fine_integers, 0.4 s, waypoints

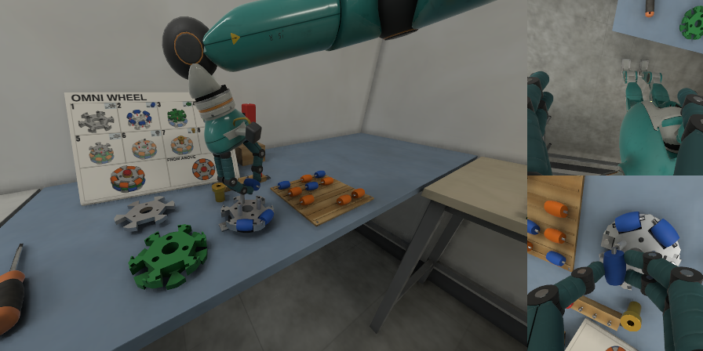R 448 -249 97, -8 -33 -94, -13 94 -31, 18, tips 0 -19 145, 12 16 146, -12 16 146. L 361 239 453, 0 0 -100, 0 -100 0, 126, tips 0 75 145, 12 -74 147, -12 -74 147. Base. Head -40 26. Camera 179 -59 268, 69 -58 -43, -64 -77 0
44767,-24862,9687,1836,-29952,4965,1759,0,-1855,14504,1151,1633,14624,-1152,1595,14635,36109,23932,45274,-31407,-13,-7,12610,0,7514,14545,1152,-7406,14654,-1151,-7406,14654,0,0,0,-6987,4479

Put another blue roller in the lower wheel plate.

46224,-18891,6285,-2073,-29120,5672,258,0,-849,14143,1151,978,14405,-1152,906,14387,36116,23944,45253,-31420,-16,2,12610,0,7515,14544,1152,-7407,14654,-1151,-7407,14654,1,-11,0,-6984,4479
